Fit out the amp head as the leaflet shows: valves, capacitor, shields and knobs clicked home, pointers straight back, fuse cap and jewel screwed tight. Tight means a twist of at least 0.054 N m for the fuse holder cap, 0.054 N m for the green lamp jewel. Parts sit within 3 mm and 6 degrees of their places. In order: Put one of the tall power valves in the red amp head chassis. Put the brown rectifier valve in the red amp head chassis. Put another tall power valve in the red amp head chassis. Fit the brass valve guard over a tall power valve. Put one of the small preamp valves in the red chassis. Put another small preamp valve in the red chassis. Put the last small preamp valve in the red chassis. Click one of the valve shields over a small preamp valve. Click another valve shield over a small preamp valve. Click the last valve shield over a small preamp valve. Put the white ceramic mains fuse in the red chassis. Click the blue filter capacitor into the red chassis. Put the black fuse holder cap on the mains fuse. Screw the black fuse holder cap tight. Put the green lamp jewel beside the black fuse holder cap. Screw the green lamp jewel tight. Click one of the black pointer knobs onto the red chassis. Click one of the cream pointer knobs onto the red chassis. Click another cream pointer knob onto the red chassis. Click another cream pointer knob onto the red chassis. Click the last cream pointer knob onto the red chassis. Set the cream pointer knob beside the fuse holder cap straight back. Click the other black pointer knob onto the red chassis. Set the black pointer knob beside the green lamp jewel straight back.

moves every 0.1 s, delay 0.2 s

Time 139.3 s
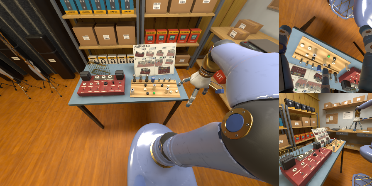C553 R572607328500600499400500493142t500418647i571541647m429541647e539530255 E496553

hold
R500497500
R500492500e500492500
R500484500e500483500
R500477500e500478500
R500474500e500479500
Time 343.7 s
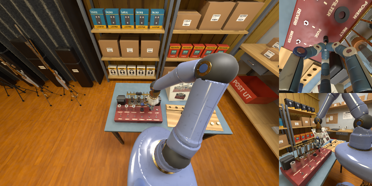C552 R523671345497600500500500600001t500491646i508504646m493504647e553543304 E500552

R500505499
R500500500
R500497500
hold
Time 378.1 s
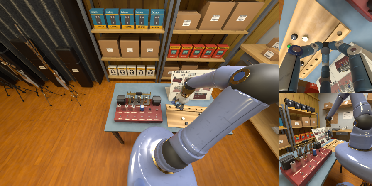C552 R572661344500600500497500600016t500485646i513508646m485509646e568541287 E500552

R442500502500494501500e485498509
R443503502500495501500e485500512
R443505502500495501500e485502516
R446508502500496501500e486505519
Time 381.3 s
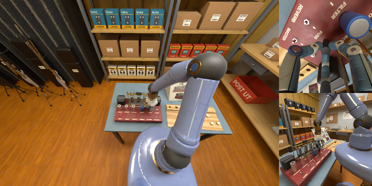C552 R523675345501600500485500599016t500485646i514508646m485509646e549545307 E500552

R500499500
R500498500
hold
hold
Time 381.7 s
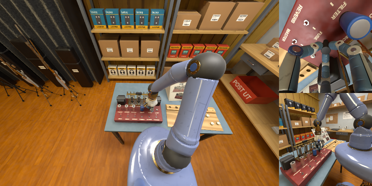C552 R523675345501600500485500599016t500485646i514508647m486509646e549545308 E500552

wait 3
R500499500500505500500
R500499500500510500500
R500500500501513500500i488494494m513490492
R500500500501513500500
R500500500500513500500
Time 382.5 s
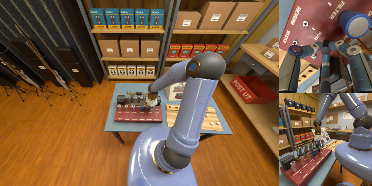C552 R522675345501600500492500600016t500485646i514508647m486509646e548545308 E500552

R500501500500512500500
R500501500500507500500
hold
hold
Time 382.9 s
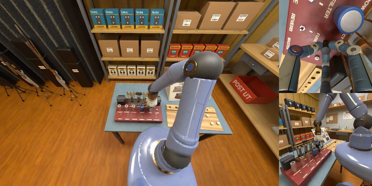C552 R522675345501600500511500599016t500485646i514508646m486509646e546544307 E500552

R500500500t500505498i494498497m507494496
Rt500501500i499500500m500500501
Rt500499500i501500500m499500500
Rt500498500i501501500m499501500
Rt500498499i502501499m499501499
Rt500497500i502502500m498501500
Rt500497500i503502500m497502500
Rt500497500i503502500m498501500
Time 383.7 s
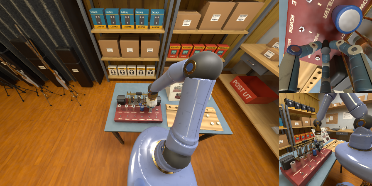C552 R522675345501600500513500599021t500482646i516509646m484511647e546544307 E500552

hold
Rt500498500
R500499500
Rm499499500
R500496500
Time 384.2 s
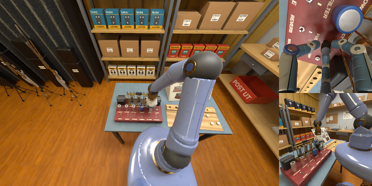C552 R522675345501600500513500599028t500478646i519511646m481512647e546544307 E500552

R500492499
R501490496
R502490493
R502493493
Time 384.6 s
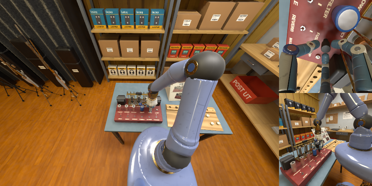C552 R522673345501600500513500599028t500478646i519511646m481511647e546543306 E500552

R501497496
R500499499
hold
hold
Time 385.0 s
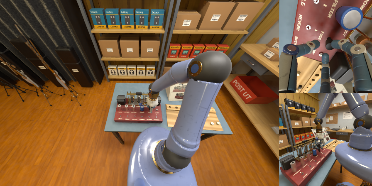C552 R523671343501600500513499599028t500478646i519511646m481511647e546541302 E500552

R504500498499501500500t500494500i505503500m495503500
R509499496t500488500i510506500m490506500
R511499495t500484500i514508500m486508500
R511500494t500483500i516509500m484509500
R512500495t500483500i516509500m484510500
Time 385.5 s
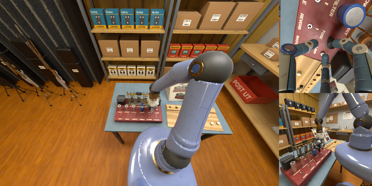C552 R525671342501600499514500599039t500472646i524514646m476513647e547541301 E500552

R512500496500500501500t500483500i516509500m484510500
R511500497t500483500i516509500m484510500
R512500497499500500500t500483500i516509500m484509500
R512499498t500483500i516509500m484509500
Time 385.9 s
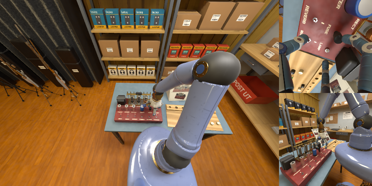C552 R529671340500600500514500599083t500450647i543525647m457525647e549540299 E500552

R511499498t500482500i516509500m484509500
R511500499i513508499m487507499
R511500500t500493500
R512500501t500495500i503502500
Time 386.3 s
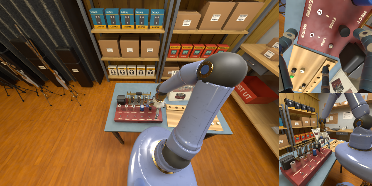C552 R534670339500600499514501599131t500426647i563536647m436537647e551540298 E500552

R512500501t500498500
R508502501
R505505500
R503509499
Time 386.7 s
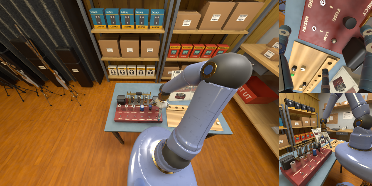C552 R539671339500600499514501599142t500417647i571541646m429541646e554540297 E500552

R502511499
R502510499
R501507499
hold
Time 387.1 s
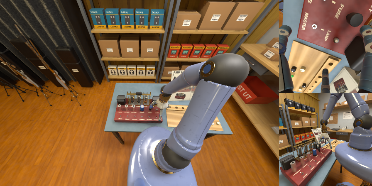C552 R541674339500600499514501599142t500418647i571541647m429541646e555541300 E500552

R500501500
hold
hold
hold
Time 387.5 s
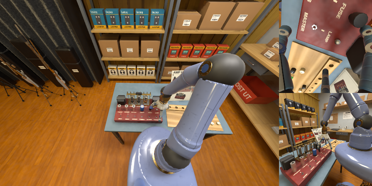C552 R541676338500600499514501599142t500418647i571541647m429541646e555542301 E500552

R500499497
R499499495
R499499494
R500499494
R501499494
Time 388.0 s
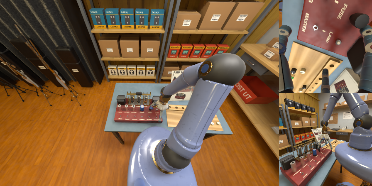C552 R541676337500600499514501599142t500418647i571541647m429541646e554542301 E500552

R501500494
R501500494
R501499493i500496500
R501499493
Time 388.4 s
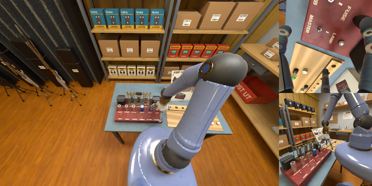C552 R541676335500600499514501599142t500418647i571544646m429541646e554541299 E500552

R500499493i502495500
R499499493i504495500
R497500493
R496500494i507495499
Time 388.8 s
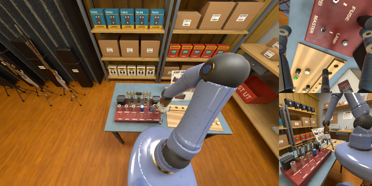C552 R542676333500600499515501599142t500418647i567544647m429541646e553540298 E500552

R495500496i509496498
R494500497i509498498
R493501498i510500497
R493501500i511502496
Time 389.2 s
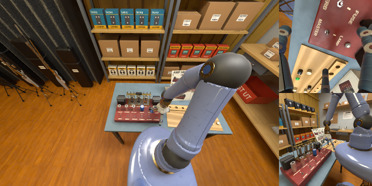C552 R541675330500600499515501599142t500418647i566538648m429541646e553540297 E500552

R493501503i510504496
R495500504i508504496
R496500504
R497501505i503505498
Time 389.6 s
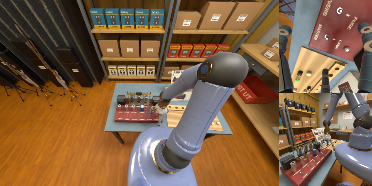C552 R538676330500600499514501599142t500418647i574534647m429541646e551540298 E500552

R498501506i501505499
R500501506i498505500
R501500506i496505500
R503500505i494505501
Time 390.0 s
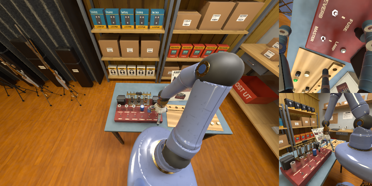C552 R537676332500600499513501599142t500418647i580537644m429541646e551540299 E500552

R504500504i492505502
R505499504i490503503
R506499503i487502505
R507499501i485502505e507501499
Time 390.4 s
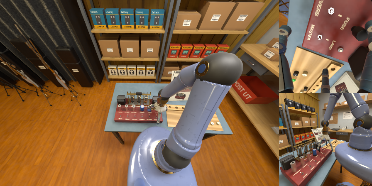C552 R537676334500600499513501599142t500418647i581541642m429541646e552541300 E500552

R508499499i484499506
R507499497i485495506
R506499496i489493505
R505499495i494493504
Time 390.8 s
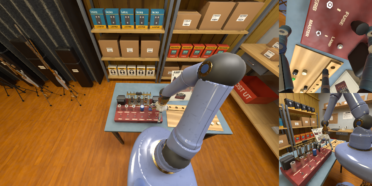C552 R539676335500600499514501599142t500418647i572549644m429541646e554541300 E500552

R503500495i498495502
R502500495i506498499
R500499495i508499497
R499499494i508501497
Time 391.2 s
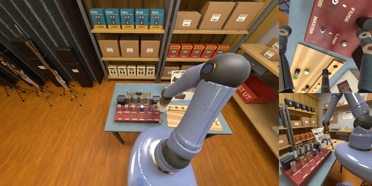C552 R541676333500600499514501599142t500418647i562541649m429541646e554541298 E500552

R497500494i509500497
R496500496i510500497
R495500497i510501497
R494500498i511502496
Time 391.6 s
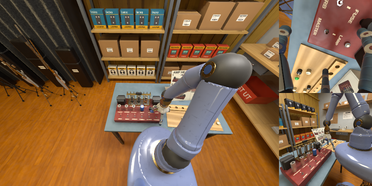C552 R541676331500600499514501599142t500418647i565540648m429541646e553540297 E500552

R493500500i512502496
R493501502i512504495
R493501504i511507494
R494500505i509507495
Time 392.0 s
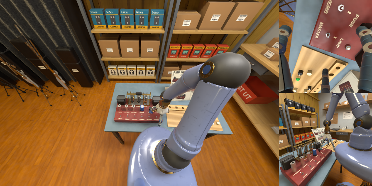C552 R539676330500600499514501599142t500418647i568536649m429541646e552540297 E500552

R496500506
R498501506i505506497
R499501507i501506498
R501500506i498505500
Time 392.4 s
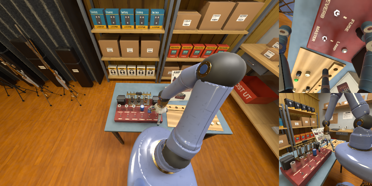C552 R537676331500600499513501599142t500418647i578538645m429541646e551540299 E500552

R502500505i495504501
R503500504i493503502
R504500504i491503503
R506499504i489502504
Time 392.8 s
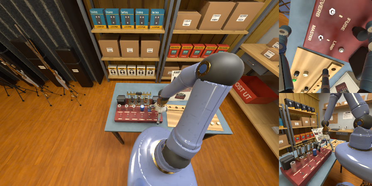C552 R537676333500600499513501599142t500418647i581542642m429541646e552541300 E500552

R507499503i487502505
R508499501i484501506
R508500498i482500507
R507500496i482496507
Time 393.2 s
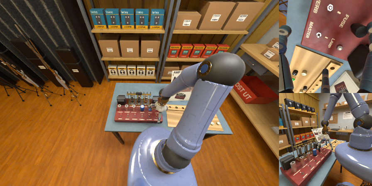C552 R538676335500600499512501599142t500418647i581544642m429541646e553541300 E500552

R506500495i484494506
R504499495
R502499495i504495500
R501499494i510497498
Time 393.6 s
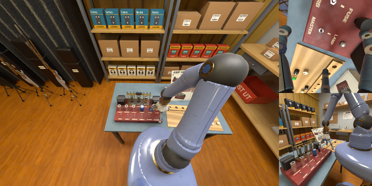C552 R541676334500600499514501599142t500418647i562545648m429541646e554541299 E500552

R500499494i510498498
R498500495i508500498
R496500496i508500497
R494500496i509499497
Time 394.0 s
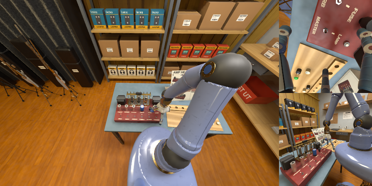C552 R542676332500600499514501599142t500418647i565541648m429541646e554540297 E500552

R493500496i510499497
R493500498i511501496
R493501501i512502495
R493501503i514503494
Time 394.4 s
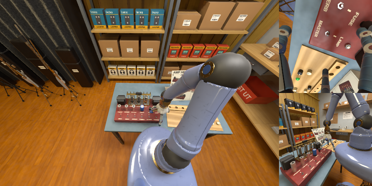C552 R540676330500600499514501599142t500418647i565539649m429541646e552540297 E500552

R492501504i517504494
R500500500500500500500i519506493
Ri522508491
Ri521510490
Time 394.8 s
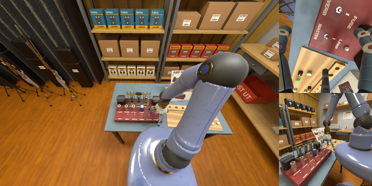C552 R538676330500600499515501599140t500418647i561536650m429541646e551540298 E500552

Ri520510490
Ri520511489
Ri520511488
Rt500503500i512507492m503499500
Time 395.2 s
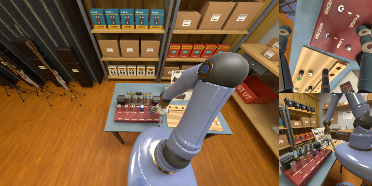C552 R539676329500600498515502599142t500418647i567537649m429541646e551540297 E500552

R499496500t500508500i500501497m507496500
R500492497t500512500i494498498m511494500
R498490497501498501500t500511500i489497500m510494500
R494490500502497501500t500508500i489495500m510494500
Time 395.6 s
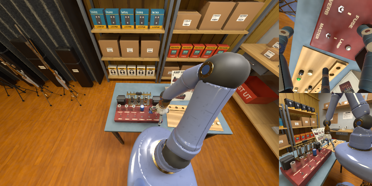C552 R539675329500600498515501599136t500424647i568537646m435538647e552539297 E500552

R490492503503495501500t500505500i489494500m510494500
R488494505504492501500t500505500i489494500m510494500
R488497507505490501500t500505500i489494500m510494500
R489499508506489501500t500507500i489494500m510494500
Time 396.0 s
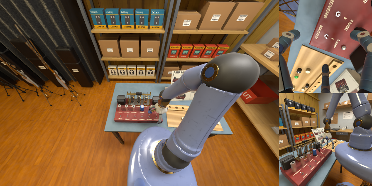C552 R536671329499600502509498600108t500435647i553530646m448530647e550537292 E500552

R489500510507489501500t500508500i489494500m510494500
R488500511507489501500t500509500i489494500m510494500
R488500512506490501500t500509500i490494500m511494500
R489500513505491501500t500509500i490494500m511494500
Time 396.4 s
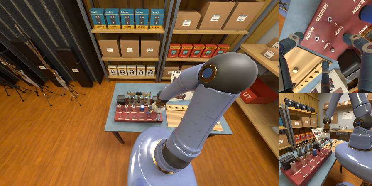C552 R531671333497599511493489599083t500444647i540523647m460523647e548536291 E500552

R489500514504493501500t500510500i490494500m511494500
R488500516503495500500t500512500i490494500m511494500
R488501517t500512500i491495500m506497500
R489503516t500513500i495498500m505497500
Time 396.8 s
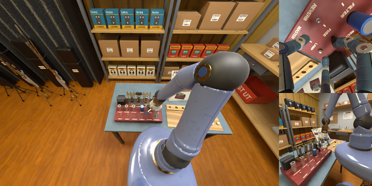C552 R526671339495598517481483597055t500456647i528516647m473516647e546537293 E500552

R493502510t500513500i496498500m503498500
R498500504t500503499i496498499m504498499
Rt500505498i492495497m509495497
Rt500502500i500499500m501500500
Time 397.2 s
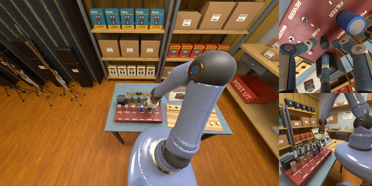C552 R523672345495598517480482596034t500473647i521512647m479512647e545539298 E500552

R500501500t500506499i497498499m503498499
R500503499500499501500t500508498i493496497m507496497
R500506499t500499500i502501501m498501501
R501508500501499501500t500498501i505503502m495503502
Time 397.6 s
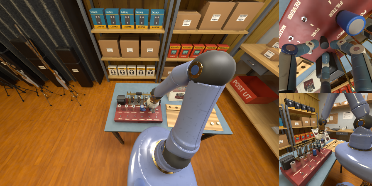C552 R523672345495598517480482596025t500477646i517509645m484510645e545539298 E500552

R500509500
R500508500t500500501
R500505500
hold
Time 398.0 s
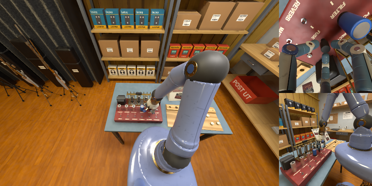C552 R523675345493598518479481596029t500476646i519511646m481511646e544540301 E500552

R500500500
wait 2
Rt500505500i496498500m504497500
hold
Rt500505500i496498500m505497500
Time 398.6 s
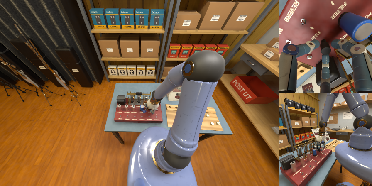C552 R523676345493598518479481596030t500477647i520511646m480511647e542541302 E500552

Rt500505500i496498500m505497500
Rt500505500i496498500m501500500
Rt500501499i499499499m502499499
Rt500505497i494496497m508496496
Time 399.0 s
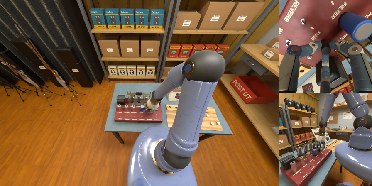C552 R523676345493598518479481596020t500483647i516509647m484509647e542541302 E500552

Rt500508496i490494495m512493494
hold
Ri491495495
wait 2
R500499500500505500500
R500499500500510500500
